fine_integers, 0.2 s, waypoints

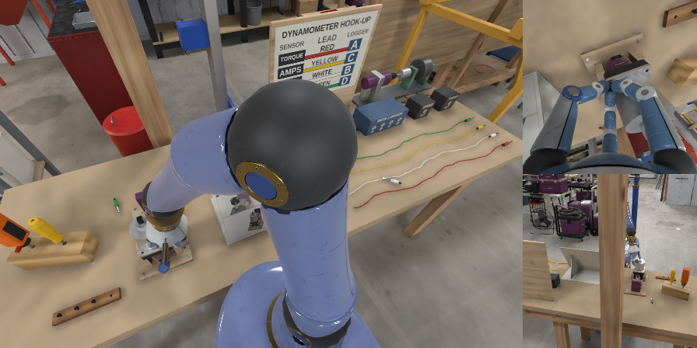R 361 234 126, 21 21 -96, 67 68 29, 5, tips 0 -10 146, 9 6 147, -9 6 146. Base. Camera 11 121 732, 59 -25 -77, -39 -92 0
36117,23378,12620,11330,27780,4118,480,0,-957,14615,860,595,14673,-934,616,14574,0,0,0

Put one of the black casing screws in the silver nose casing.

36120,23258,12589,11334,27782,4114,0,0,-609,14446,196,346,14370,-332,285,14252,-3,-9,0
